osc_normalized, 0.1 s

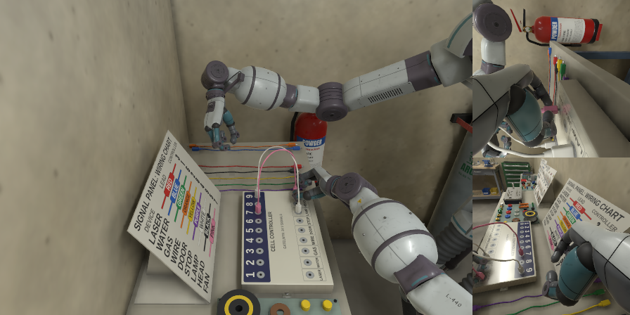R 772 -169 180, -42 22 -88, 46 89 0, 9, tips 24 37 133, 26 79 136, 9 54 92. L 567 -87 60, 79 -22 -57, 20 97 -11, 0, tips 21 -44 132, 27 -72 136, 9 -56 79. Base. Camera 703 747 761, 5 -83 -56, -100 -4 -3

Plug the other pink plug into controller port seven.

[0.000, 0.000, 0.000, 0.000, 0.000, 0.000, 0.85, 0.000, 0.000, 0.000, 0.000, 0.000, 0.000, 0.000, 0.000, 0.000, 0.000, 0.000, -0.009, 0.000, 0.000, 0.000, 1.00, 0.000, 0.000, 0.000, 0.000, 0.000, 0.000, 0.000, 0.000, 0.000, 0.000, 0.000, 0.000]
